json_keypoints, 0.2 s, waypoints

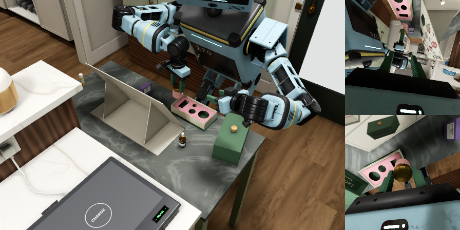R 382 4 134, 0 -1 -100, -20 -98 1, 47. L 470 256 280, -29 -86 -42, 95 -32 0, 45. Base. Camera 1226 692 1022, -54 -46 -70, -65 76 0
{"right": {"points": [382.7, 4.8, 254.0, 389.0, 36.8, 133.8, 375.4, -28.7, 134.3]}, "left": {"points": [505.2, 359.0, 330.1, 500.6, 245.2, 280.2, 439.1, 266.3, 280.2]}, "base": [0.0, 0.0, 0.000]}

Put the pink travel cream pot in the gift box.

{"right": {"points": [379.7, 46.5, 254.0, 385.8, 76.7, 133.9, 373.2, 15.8, 134.1]}, "left": {"points": [505.1, 358.8, 330.2, 500.5, 245.0, 280.3, 439.0, 266.0, 280.3]}, "base": [0.0, -0.1, 0.000]}
